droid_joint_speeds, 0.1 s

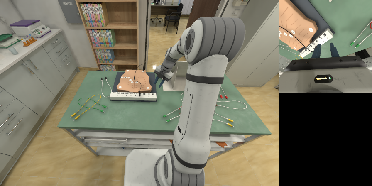R joints 4 24 104 18 56 25, 564 18 162, -3 25 -97, -64 -75 -18, 30. Torso joints 541. Base. Head 0 48. Camera 3 150 690, 67 0 -74, 0 -100 0

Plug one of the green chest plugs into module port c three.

[0.39, -0.07, 0.31, 0.26, 0.40, -0.20, 0.72, 0.000, 0.000, 0.000, 0.00, 0.00, 0.00]
